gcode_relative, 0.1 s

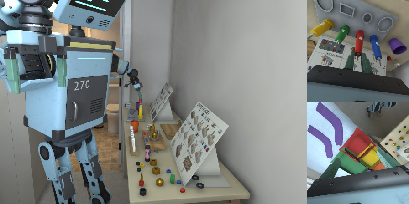R 337 -428 1232, 0 0 -100, 0 100 0, 110. L -61 741 960, 28 20 -94, -59 81 0, 20. Base. Camera 809 -761 1317, -44 87 -22, 89 45 4

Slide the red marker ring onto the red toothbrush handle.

T2 G91 G1 X0.1 Y0.9 Z-1.9 A0.0 B0.0 C0.0 S33.6
